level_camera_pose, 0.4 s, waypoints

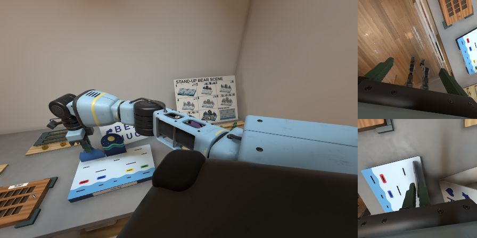R -393 438 419, 0 100 -1, -31 1 95, 9. L -426 205 -15, 0 100 0, 45 0 89, 110. Base. Head -63 34. Camera 535, 0 56 83, 100 0 0
R402609355500600499469501595009 L394551246500600500545500589110 B500500500 E500500

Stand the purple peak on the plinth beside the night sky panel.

R403597355499600499469501595009
